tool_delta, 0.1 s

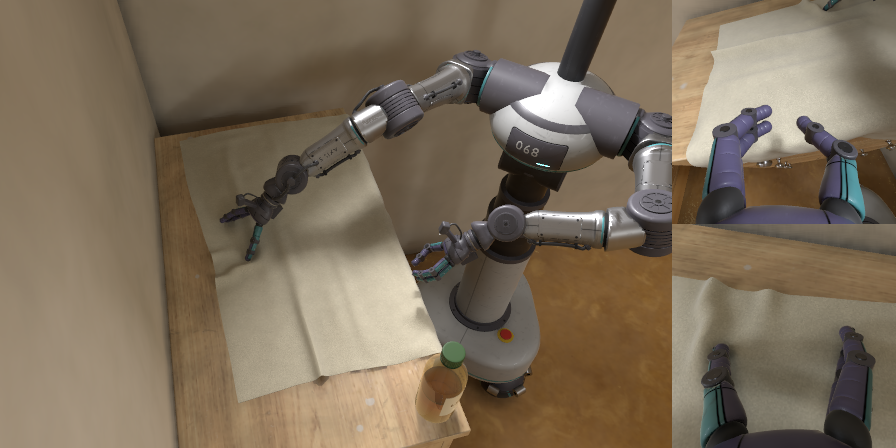R -190 899 679, -65 67 -35, -52 -5 85, 83, tips 0 -52 95, 8 49 97, -8 54 95. L 151 849 574, -82 55 -17, -6 21 98, 20, tips 0 16 96, 8 -15 97, -8 -15 97. Camera 1790, 0 78 62, 100 0 0

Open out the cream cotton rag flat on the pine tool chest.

R505502507500505499500t500501500i500499500m500496501 L500500500t500500500i500500500m500500500
